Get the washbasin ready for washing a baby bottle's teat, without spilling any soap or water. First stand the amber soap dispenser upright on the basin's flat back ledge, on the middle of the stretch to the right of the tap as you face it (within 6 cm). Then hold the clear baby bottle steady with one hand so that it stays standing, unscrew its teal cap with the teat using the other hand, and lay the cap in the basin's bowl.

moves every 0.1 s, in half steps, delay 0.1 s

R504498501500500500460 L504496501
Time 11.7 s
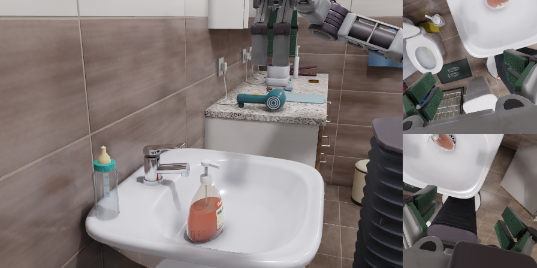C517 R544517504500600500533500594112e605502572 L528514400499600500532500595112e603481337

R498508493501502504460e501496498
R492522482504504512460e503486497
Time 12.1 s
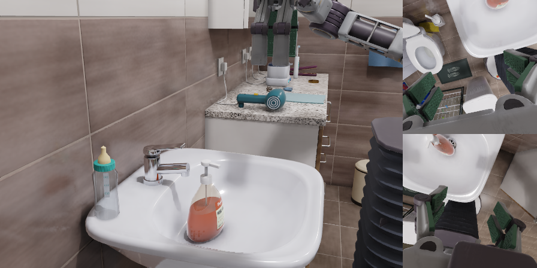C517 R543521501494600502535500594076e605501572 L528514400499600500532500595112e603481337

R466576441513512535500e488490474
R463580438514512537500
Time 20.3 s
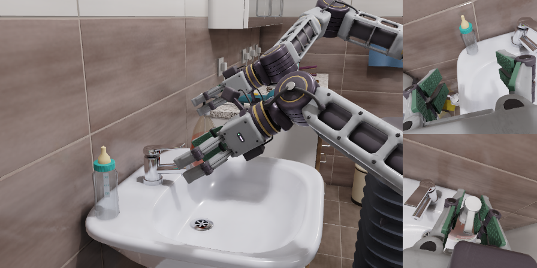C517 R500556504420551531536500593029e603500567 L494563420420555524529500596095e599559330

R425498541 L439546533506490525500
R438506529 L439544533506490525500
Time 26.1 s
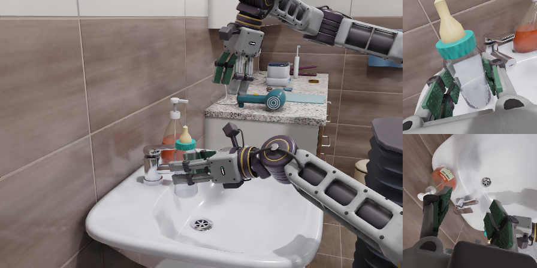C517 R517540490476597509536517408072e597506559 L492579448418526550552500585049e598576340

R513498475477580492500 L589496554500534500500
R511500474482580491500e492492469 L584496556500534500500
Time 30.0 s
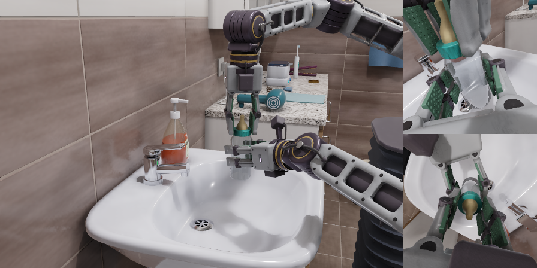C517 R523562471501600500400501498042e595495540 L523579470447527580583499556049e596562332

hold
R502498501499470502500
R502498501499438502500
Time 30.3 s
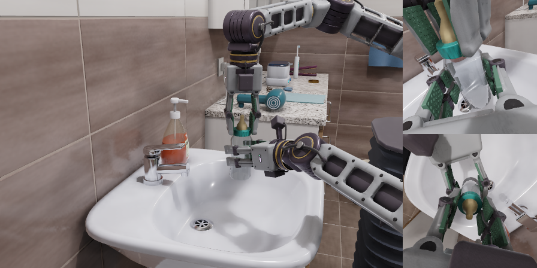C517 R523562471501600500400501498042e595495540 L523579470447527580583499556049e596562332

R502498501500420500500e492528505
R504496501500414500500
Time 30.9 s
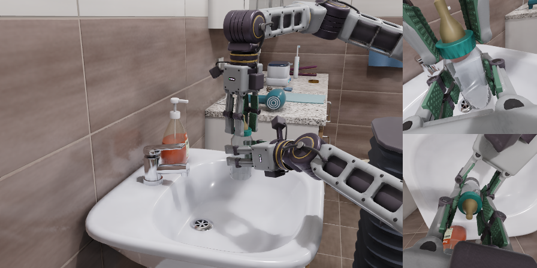C517 R523562471500600500436500424042e594500542 L523579470447526580583500555048e596562332

R504498501500416500500
R503498503498418499500
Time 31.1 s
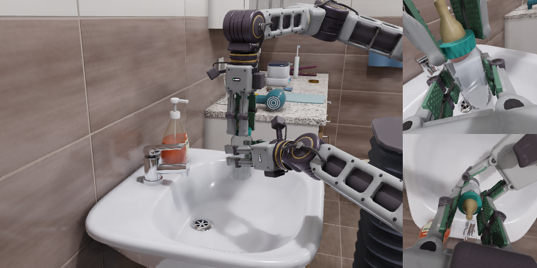C517 R523562470500600501463501407042e593501542 L523579470447526581584500555048e596562332

R503498503498418499500
R503496503499418502500
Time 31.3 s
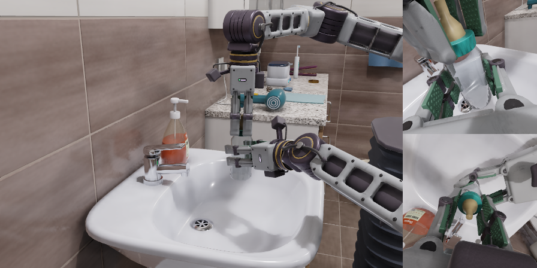C517 R523562470501600500493500400042e593503543 L523579470447527580584501555048e596562332

R505496504500418500500 L503496499
R505496504500418500500
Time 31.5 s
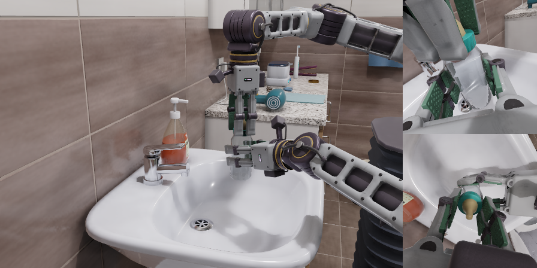C517 R523562470500600500524500403042e592504543 L523579470447527580584501555048e595562332

R502496505500418500500
R502498505500418500500
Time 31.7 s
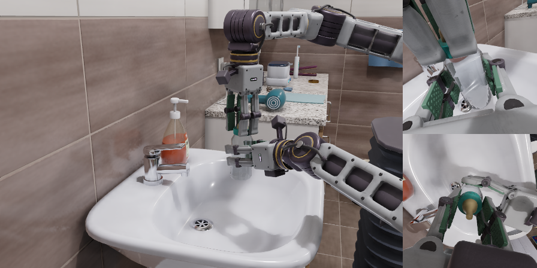C517 R523561470500600500553500415042e592505543 L523579470447527580584501555048e595562332

R502496505500416500500
R502496507500416500500
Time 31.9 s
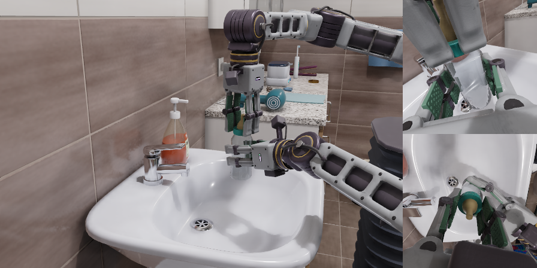C517 R523561470500600500577500436042e592506543 L523579470447527580584501555048e595562332

R502496507500418500500
R502496507500418500500
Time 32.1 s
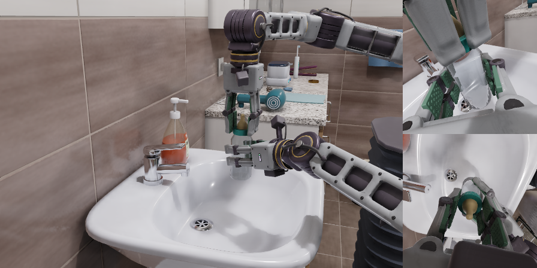C517 R523561470501600500593500463042e592508544 L523579470447528580584501555048e595561332

R500496506500418500500
R500496506500418500500
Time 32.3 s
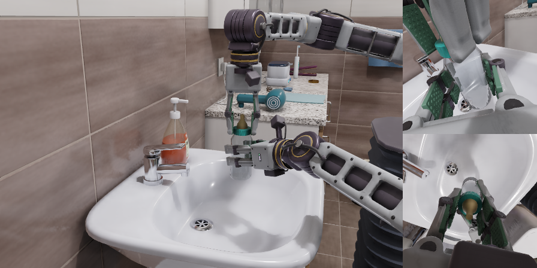C517 R523561470501600500600500494042e591509544 L523579470447528580584500555048e595561332

R500496506499420502500
R500496506499418502500
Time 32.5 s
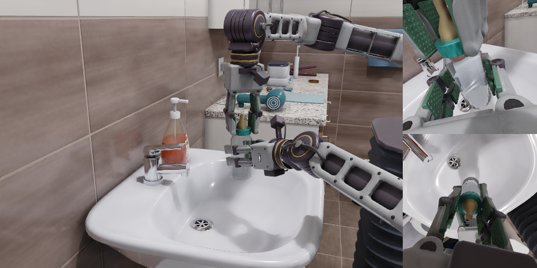C517 R523561470501600500597499525042e591509544 L523579470447528580583500555048e595561332

R500496506500418500500
R500496506500420500500
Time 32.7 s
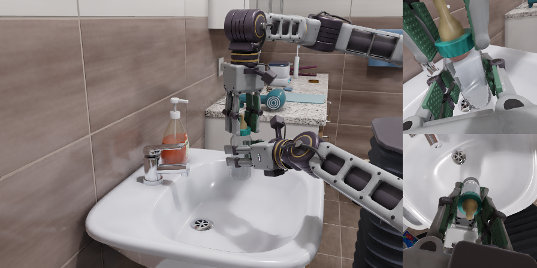C517 R523561470500600500584500554042e591510544 L522579470447528580583500555048e595561332

R500494506499422502500
R500494506499422502500
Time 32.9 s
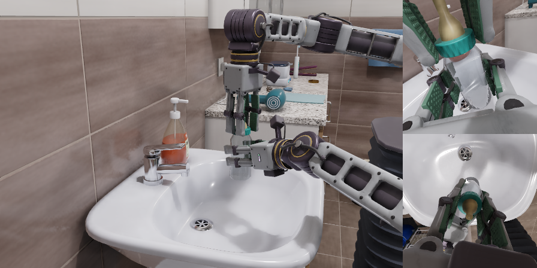C517 R523561470501600500564499577042e591511544 L522579470447528580583500555048e595561332

R500494506499420502500
R498494506499422502500
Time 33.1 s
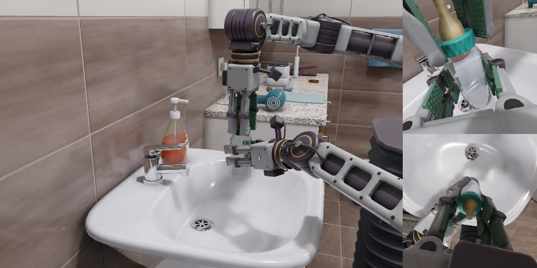C517 R523561470500600500538500593042e591512544 L522579470447528580583500555048e595561332

R499492504499422502500
R499490504499424502500
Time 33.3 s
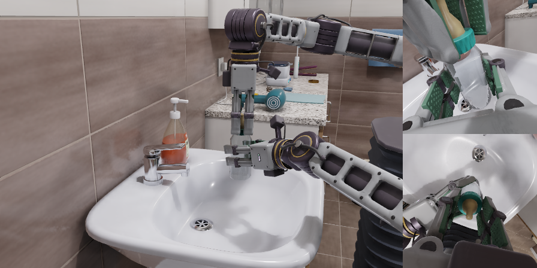C517 R523561470500600500508500600042e591513545 L522579470447528580583500555048e595561332

R499490504499436502500
R501492504501464503500
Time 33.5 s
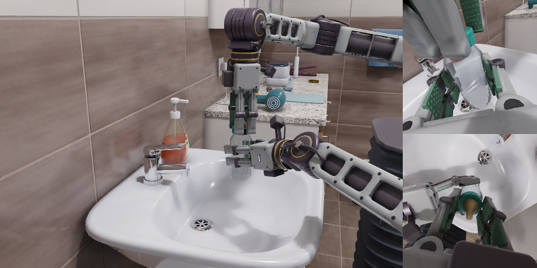C517 R523561470500600500479501598042e591513545 L522579470447527580583499555048e595561332

hold
hold
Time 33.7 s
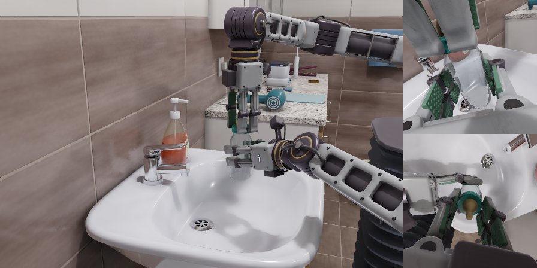C517 R523560470500600500464500593042e591513545 L522579470447527580583499555048e595561332

R499478502500502500500
R503462503e503480492 L503496499
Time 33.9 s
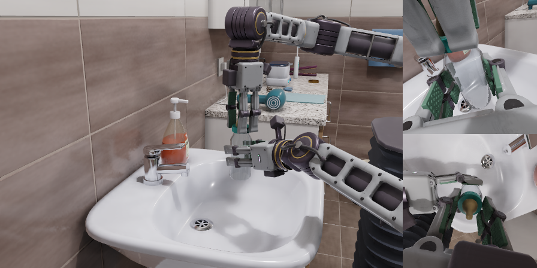C517 R523560470500600500463500593042e591513545 L522579470447527580583499555048e595561332

R520468509e507480511 L490498486499492502500
R539488516 L470498470500484500500
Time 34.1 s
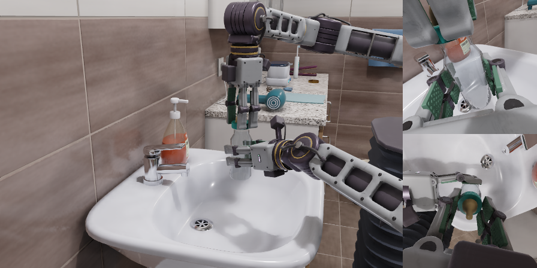C517 R523556471500600500464500593042e591511544 L522579470447526581584499555048e596561332

R544506518 L446498455500474500500
R539518514 L428498442500468500500
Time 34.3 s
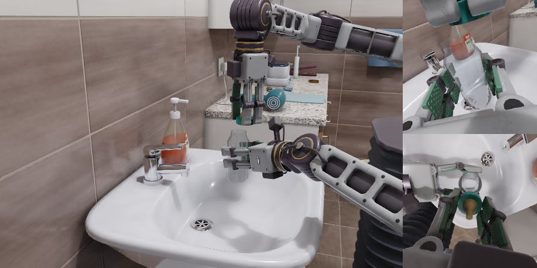C517 R527555472499600500464500593042e592510548 L519579466443526578580500560048e597562332

R515550505 L415498435500464500500
R492580497 L410498437499462502500
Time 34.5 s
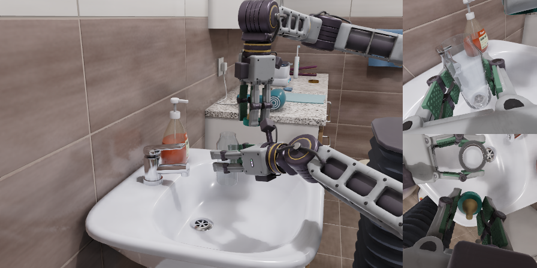C517 R530556473499600500464500593042e593511552 L514579462436527572575499566048e599565332

R483600494 L406500442500462500500
R482604496 L404498448500464500500
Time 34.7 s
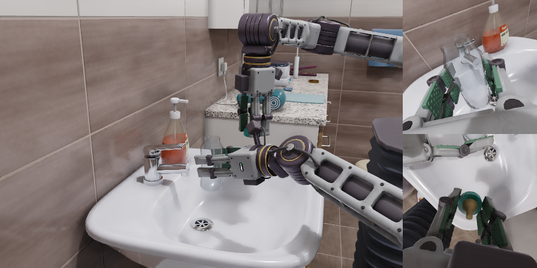C517 R530566473500600500464500593042e592515552 L501579453425526561563500578048e600569334

R489604496 L402496454497464501500
R492604497 L404496461497466501500e465546560
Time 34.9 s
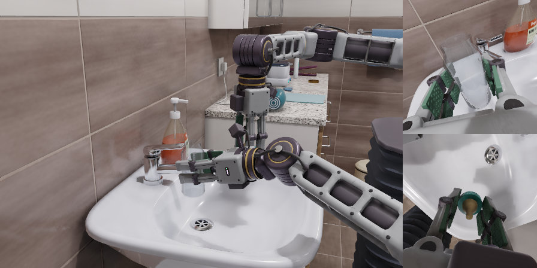C517 R528578473501600500464500593042e591520551 L490579447418526550552499585048e599575338

R494606498 L402498466500466500500e460544569
R494602498 L400500472501468503500e456542575
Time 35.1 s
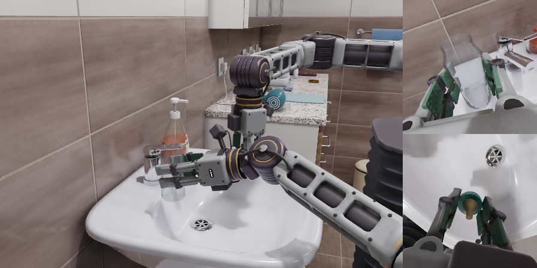C517 R527590472501600500464500593042e591526550 L479579442412527539541500591048e595580344

R496582499 L399504478501470503500
R500558500 L406506485499474502500
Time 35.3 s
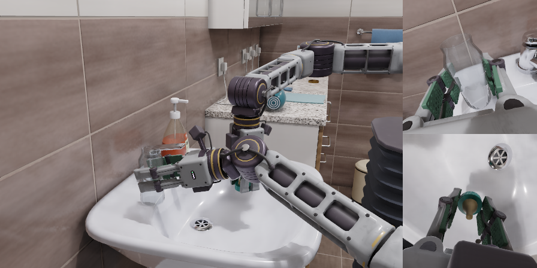C517 R526602472501600500464500593042e590531548 L468580439408526528529500596048e591584352

R501528503 L426504492499480504500
R504506501 L449500499501486504500
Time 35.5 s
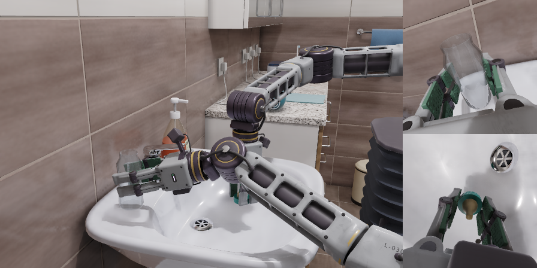C517 R525609472500600500464500593042e590535547 L457581436405526519519500598048e586587360

L476496502
L495494502500498500500
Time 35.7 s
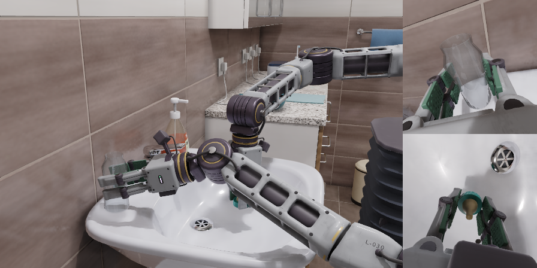C517 R525611472500600500464500593042e590535547 L451582436404525515515500599048e583589366

hold
hold
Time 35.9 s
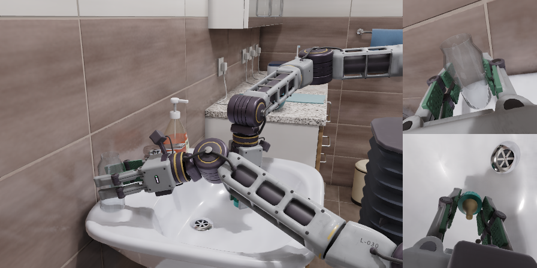C517 R526611472500600500464500593042e590535547 L449582436404524513513500599048e582589367

hold
hold
R504514501 L495500502
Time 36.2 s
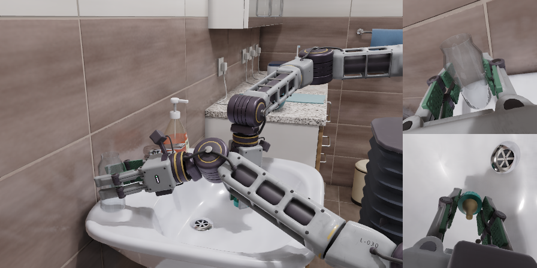C517 R526611472500600500464500593042e590535547 L449582436404525513513500599048e582589367

R504530499 L487504502
R504546499 L484510503
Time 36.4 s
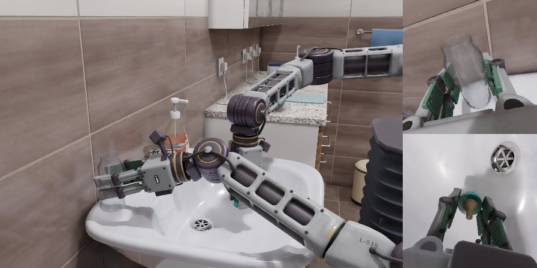C517 R526612472500600500464500593042e590536547 L449582436404525513513500599048e582589368

R502552501 L489512502
R502542501 L497512501
